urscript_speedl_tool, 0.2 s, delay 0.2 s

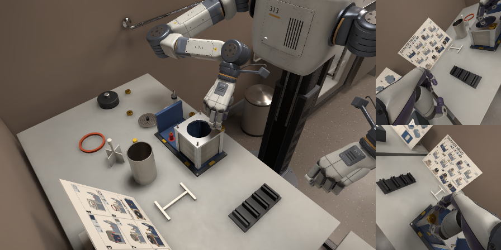R 88 624 626, 0 100 0, -53 0 -85, 37, tips 15 21 125, 24 72 125, 6 73 125, -10 40 66, -21 39 60. L 315 580 359, 0 100 0, 97 0 25, 20, tips 17 -23 106, 17 -72 108, 6 -44 74, -10 -40 66, -22 -39 59. Base. Camera 1678, -2 71 70, 100 3 0

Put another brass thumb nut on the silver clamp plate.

speedl(in_tool([-0.178, -0.003, -0.020, 0.00, -0.01, -0.30]), a=5) # right
rq_move(156) # right
set_thumb([0.000, 0.000, 0.000]) # right
set_index([0.000, 0.000, 0.000]) # right
set_middle([0.000, 0.000, 0.000]) # right
set_ring([0.000, 0.000, 0.000]) # right
set_little([0.000, 0.000, 0.000]) # right
speedl(in_tool([0.000, 0.000, 0.000, 0.00, 0.00, 0.00]), a=5) # left
rq_move(202) # left
set_thumb([0.000, 0.000, 0.000]) # left
set_index([0.000, 0.000, 0.000]) # left
set_middle([0.000, 0.000, 0.000]) # left
set_ring([0.000, 0.000, 0.000]) # left
set_little([0.000, 0.000, 0.000]) # left
set_base([0.000, 0.000, 0.00])
